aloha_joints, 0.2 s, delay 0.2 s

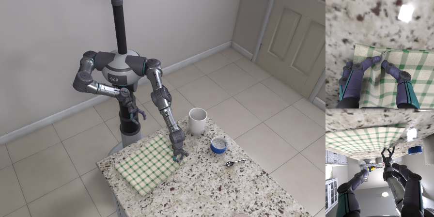R joints 102 -6 65 110 -161 -53 16, 296 174 1043, 55 70 -47, -79 62 0, 40, tips 0 -26 96, 8 25 97, -8 25 97. L joints 96 19 -28 40 28 -52 108, 428 408 928, 10 11 -99, 81 -58 1, 24, tips 0 8 96, 8 -4 96, -8 -51 96. Torso joints 405. Camera 1253 469 2186, -68 -12 -73, -19 98 1
[1.674, 0.333, -0.491, 0.692, 0.493, -0.905, 1.879, 0.29, 0.000, 0.008, 0.096, 0.008, -0.004, 0.096, -0.008, -0.051, 0.096, 1.784, -0.106, 1.143, 1.914, -2.817, -0.919, 0.273, 0.49, 0.000, -0.026, 0.096, 0.008, 0.025, 0.097, -0.008, 0.025, 0.097, 0.405]

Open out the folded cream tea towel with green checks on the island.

[1.704, 0.326, -0.497, 0.727, 0.488, -0.903, 1.873, 0.04, 0.000, 0.001, 0.096, 0.008, 0.002, 0.097, -0.008, -0.042, 0.097, 1.784, -0.106, 1.143, 1.914, -2.816, -0.919, 0.273, 0.49, 0.000, -0.026, 0.096, 0.008, 0.026, 0.097, -0.008, 0.026, 0.097, 0.405]
